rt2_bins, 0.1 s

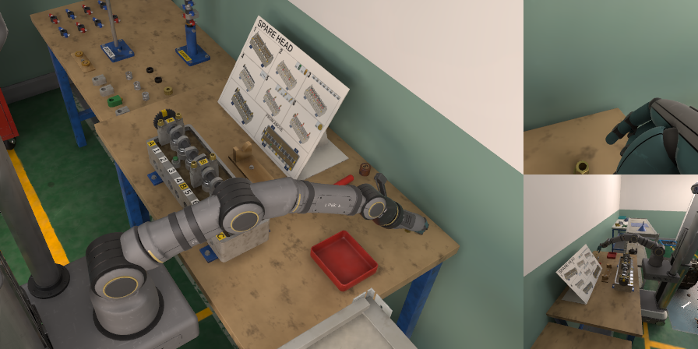R 738 -155 40, 41 29 -87, 58 -81 0, 28, tips 13 11 105, 13 67 106, 6 37 63. Base. Camera -59 -666 1101, 39 58 -72, 83 -55 2

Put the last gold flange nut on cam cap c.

0 130 130 123 128 128 130 218 128 129 128 128 127 128 128 128 128 128 128 128
